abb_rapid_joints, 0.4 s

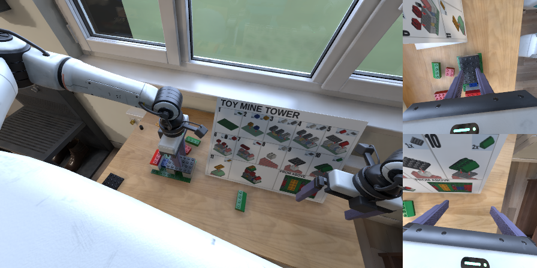R joints 66 60 -86 113 -107 80 -126, 398 -271 67, 0 0 -100, 0 -100 0, 128. L joints 90 50 -113 119 -101 70 -11, 374 206 80, 0 0 -100, -99 -13 0, 37. Torso joints 392. Base. Head 22 52. Camera 139 28 589, 57 23 -79, 38 -93 0
T_ROB_R: MoveAbsJ [66.4,59.7,-85.5,112.6,-107.2,79.9,-126.1], vmax, fine, tool0;
T_ROB_R: g_MoveTo 128.0;
T_ROB_L: MoveAbsJ [90.3,49.7,-113.0,118.7,-101.0,70.0,-11.5], vmax, fine, tool0;
T_ROB_L: g_MoveTo 36.8;
Set_torso [392.1];
Set_base [0.0,0.0,0.0];
Set_head [22.1,52.1];

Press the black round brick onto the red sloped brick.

T_ROB_R: MoveAbsJ [66.0,59.5,-85.7,112.3,-107.6,79.4,-126.1], vmax, fine, tool0;
T_ROB_L: MoveAbsJ [93.1,58.3,-111.0,113.3,-95.8,72.5,-25.5], vmax, fine, tool0;
T_ROB_L: g_MoveTo 40.8;
Set_torso [396.1];
Set_base [-0.1,-0.1,0.0];
